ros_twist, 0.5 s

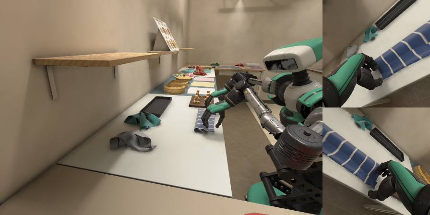R 500 -124 41, 6 0 -100, 100 0 6, 62, tips 15 9 124, 21 85 125, 4 85 125, -13 86 122, -28 89 109. L 517 130 44, 7 0 -100, -100 0 -7, 32, tips 15 -23 124, 21 -70 125, 4 -70 125, -13 -70 121, -28 -73 109. Base. Camera 552 956 406, 24 -91 -33, -97 -26 0

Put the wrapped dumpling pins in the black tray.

right_twist: {linear: {x: 0.064, y: 0.105, z: 0.020}, angular: {x: 0.01, y: 0.05, z: 0.00}}
right_gripper: {position: 0.063}
right_thumb: {thumb_x: 0.000, thumb_y: 0.000, thumb_z: 0.000}
right_index: {index_x: 0.000, index_y: 0.000, index_z: 0.000}
right_middle: {middle_x: 0.000, middle_y: 0.000, middle_z: 0.000}
right_ring: {ring_x: 0.000, ring_y: 0.000, ring_z: 0.000}
right_little: {little_x: 0.000, little_y: 0.000, little_z: 0.000}
left_twist: {linear: {x: 0.039, y: 0.122, z: 0.071}, angular: {x: 0.00, y: 0.06, z: 0.00}}
left_gripper: {position: 0.032}
left_thumb: {thumb_x: 0.000, thumb_y: 0.000, thumb_z: 0.000}
left_index: {index_x: 0.000, index_y: 0.000, index_z: 0.000}
left_middle: {middle_x: 0.000, middle_y: 0.000, middle_z: 0.000}
left_ring: {ring_x: 0.000, ring_y: 0.000, ring_z: 0.000}
left_little: {little_x: 0.000, little_y: 0.000, little_z: 0.000}
cmd_vel: {linear: {x: 0.000, y: 0.000}, angular: {z: 0.000}}
